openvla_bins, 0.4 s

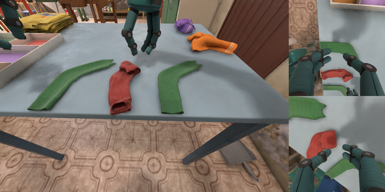R -11 -142 308, -11 73 67, 73 -40 55, 28, tips 0 -23 146, 12 22 147, -12 22 147. L -273 -119 203, 0 65 76, 3 -76 65, 30, tips 0 24 146, 12 -23 147, -12 -22 147. Base. Head 0 49. Camera 213, 0 -66 -75

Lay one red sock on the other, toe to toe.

112 141 143 128 128 128 55 128 128 128 128 128 128 128 128 128 128 128 128 128 128 128 61 128 128 128 128 128 128 128 128 128 128 128 128 128 128
